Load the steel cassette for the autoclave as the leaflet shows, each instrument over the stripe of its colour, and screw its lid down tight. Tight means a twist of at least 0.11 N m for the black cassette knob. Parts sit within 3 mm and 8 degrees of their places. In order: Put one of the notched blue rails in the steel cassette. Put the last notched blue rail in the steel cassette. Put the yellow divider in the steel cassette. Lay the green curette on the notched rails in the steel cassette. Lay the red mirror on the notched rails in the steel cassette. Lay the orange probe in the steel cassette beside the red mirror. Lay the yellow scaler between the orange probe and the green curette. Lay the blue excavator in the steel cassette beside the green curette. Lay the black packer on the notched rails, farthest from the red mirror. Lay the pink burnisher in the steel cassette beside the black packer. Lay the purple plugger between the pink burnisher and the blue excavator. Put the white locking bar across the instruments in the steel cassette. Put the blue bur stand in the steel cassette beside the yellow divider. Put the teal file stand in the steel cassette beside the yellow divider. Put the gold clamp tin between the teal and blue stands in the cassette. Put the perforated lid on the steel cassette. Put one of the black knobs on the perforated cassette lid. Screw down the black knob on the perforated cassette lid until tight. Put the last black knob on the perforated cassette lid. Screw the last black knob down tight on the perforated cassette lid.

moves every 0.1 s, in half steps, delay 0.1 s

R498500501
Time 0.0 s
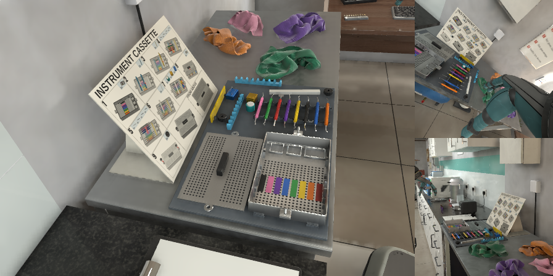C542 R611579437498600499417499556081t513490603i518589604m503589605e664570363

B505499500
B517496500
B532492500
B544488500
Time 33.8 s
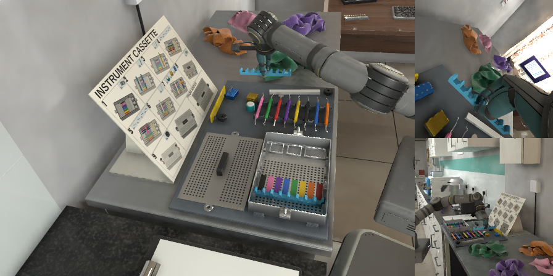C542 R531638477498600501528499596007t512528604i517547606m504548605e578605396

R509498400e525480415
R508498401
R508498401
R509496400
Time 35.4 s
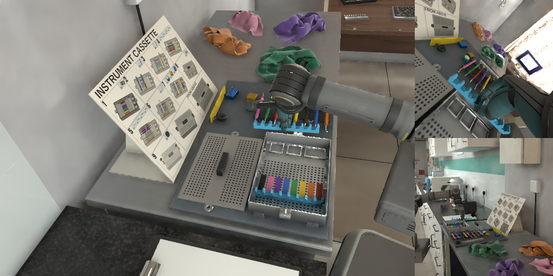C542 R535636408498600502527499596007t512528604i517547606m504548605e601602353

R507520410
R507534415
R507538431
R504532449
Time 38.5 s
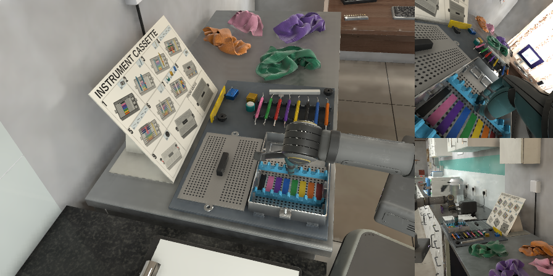C542 R536652388495600502529500596007t512528604i517547606m504548605e609610343

R501510502
R500510500
R500506500
R501504502
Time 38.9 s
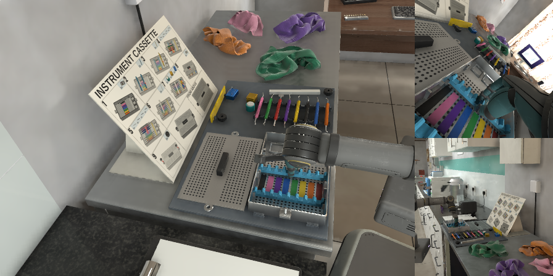C542 R536654388495600502529500596007t512528604i517547606m504548605e609611343

R501504502
R501506502
R500506500e501492504
R500506500t503519492m499495498e502486506
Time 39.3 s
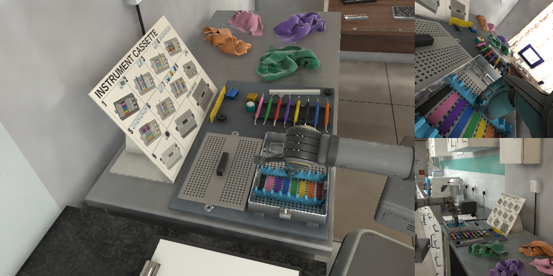C542 R536654388495600502529500596007t513528604i517547606m504548605e609611343

R500506500e502486506
R500506500
R500508500
hold
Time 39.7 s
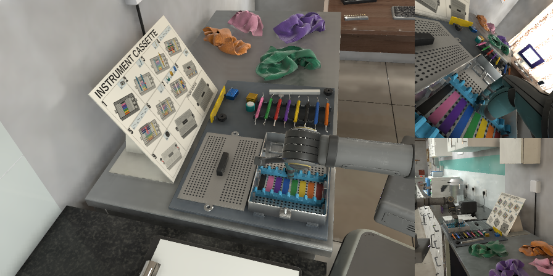C542 R536655388495600502529500596006t513529604i517548606m502548605e609609344

R500498503
hold
hold
R501500502
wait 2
Rt502515495i500488495m501496499
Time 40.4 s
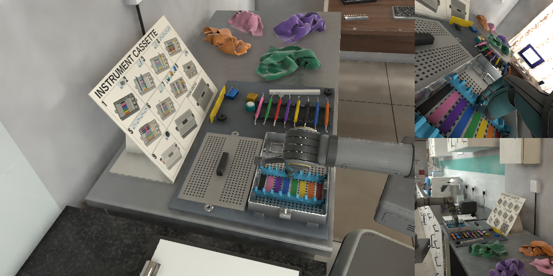C542 R536655388495600502529500596007t512529604i517548606m503548605e609609344

Rt501506499i500495499m500499500
Rt500499500i500501500m500501500
Rt500499500
Rt500499499i500502499m500502499
Rt500498500i500502500m500502500
Rt500495500i499506500m500506500
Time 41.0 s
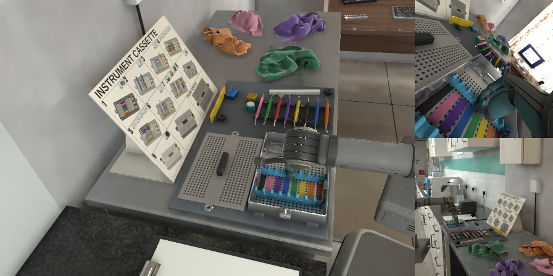C542 R536655388495600502529500596011t512527604i517550606m502550605e609609344

Rt500494500i500508499m500506500
Rt500496500i501506499m501505500
Rt500499500
Ri501500500
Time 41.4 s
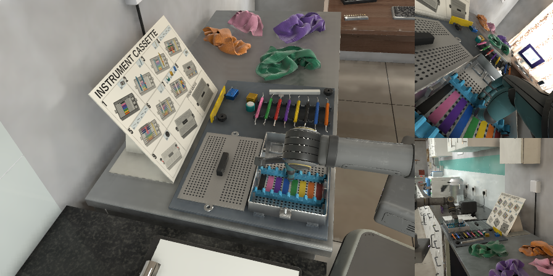C542 R536655388495600502529500596023t512521604i517557605m503556605e609609344

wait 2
R498480501
R498460501500500497500
R498436504499500496500
R498424507498498494500
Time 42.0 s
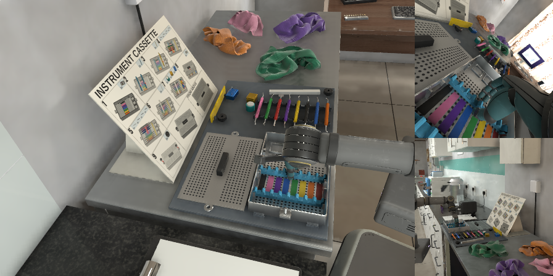C542 R536653388495600502529499596022t512522604i518556605m503557605e609608344

R492434525499488496500
R486454546500474497500
R481470558499464498500
R479476562499458498500
